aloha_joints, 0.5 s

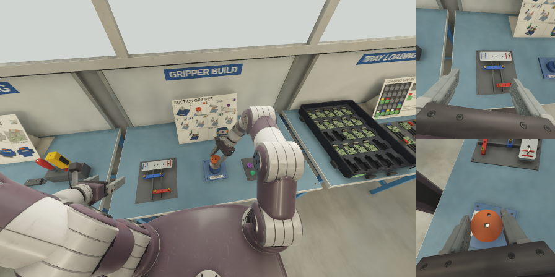R joints 7 44 43 64 -140 -57 -151, 435 -114 132, -24 58 -78, 92 39 1, 55. L joints 60 0 27 140 94 39 20, 308 336 307, 66 -12 -75, -20 -98 -1, 94. Torso joints 901. Base. Camera 16 -10 889, 60 -9 -80, -15 -99 0
[1.051, 0.005, 0.465, 2.435, 1.633, 0.684, 0.341, 1.00, 0.125, 0.774, 0.759, 1.114, -2.439, -0.996, -2.637, 0.58, 0.901, 0.000, 0.000, 0.000]

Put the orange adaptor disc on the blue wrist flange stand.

[1.052, 0.005, 0.465, 2.435, 1.633, 0.684, 0.340, 1.00, 0.125, 0.808, 0.759, 1.093, -2.432, -0.985, -2.648, 0.48, 0.901, 0.000, 0.000, 0.000]
